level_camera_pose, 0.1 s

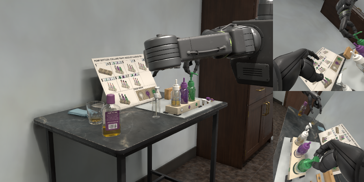R 283 201 1458, 0 100 1, -99 0 -14, 14, tips 13 25 104, 21 50 106, 6 52 105, -8 36 47, -18 35 43. L 82 175 1279, -7 77 64, 8 64 -76, 25, tips 6 -21 104, 17 -79 105, 5 -37 53, -9 -36 47, -18 -35 42. Base. Camera 397, 0 20 98, 100 1 0
R571550614500600501401500486014t500500500i500500500m500500500r500500500l500500500 L520544570493577564508564424025t500500500i500500500m500500500r500500500l500500500 B500500500

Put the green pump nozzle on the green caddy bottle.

R571551615500600501401500486000t502515495i498491497m500494498r500500499 L521544570493577564508564424025r500501500
